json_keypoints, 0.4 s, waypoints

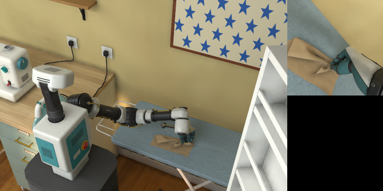R -416 -483 46, -8 2 -100, 15 -99 -4, 0, tips 18 40 125, 21 51 126, 6 45 124, -13 47 121, -28 49 109. Camera -783 784 1490, 33 -68 -65, -90 -44 1
{"arm": {"points": [-405.9, -485.4, 166.0, -417.4, -472.6, 46.8, -414.4, -492.4, 46.1], "thumb": [18.0, 39.7, 124.7], "index": [21.3, 51.3, 125.9], "middle": [6.1, 45.1, 124.4], "ring": [-12.7, 47.1, 121.2], "little": [-27.8, 48.9, 109.3]}}

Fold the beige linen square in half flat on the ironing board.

{"arm": {"points": [-404.6, -460.7, 163.3, -418.8, -447.0, 44.5, -415.5, -466.7, 43.5], "thumb": [20.1, 75.5, 105.3], "index": [18.7, 28.7, 114.8], "middle": [5.2, 37.8, 120.5], "ring": [-12.7, 47.0, 121.2], "little": [-27.6, 48.4, 109.3]}}
